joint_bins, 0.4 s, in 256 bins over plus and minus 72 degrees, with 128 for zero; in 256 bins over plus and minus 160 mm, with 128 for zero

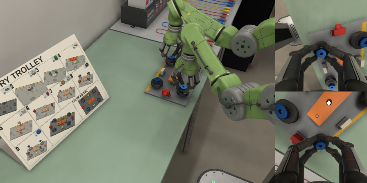R joints 11 7 26 71 132 131 75, 524 -284 53, 0 0 -100, 69 72 0, 23, tips 18 -19 147, 18 20 147, -18 20 147, -18 -19 147. L joints -44 6 27 72 131 133 -21, 403 -110 55, 0 0 -100, 96 -28 0, 19, tips 18 18 147, 18 -18 147, -18 -18 147, -18 18 147. Torso joints 816. Base. Camera 235 685 785, 31 -65 -69, -90 -44 0

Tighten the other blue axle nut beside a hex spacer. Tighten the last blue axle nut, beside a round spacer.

128 123 138 120 130 125 38 40 128 128 128 128 127 128 128 127 128 128 129 128 128 133 118 135 126 131 218 39 128 128 128 128 128 128 128 128 128 128 128 128 128 128 128 128
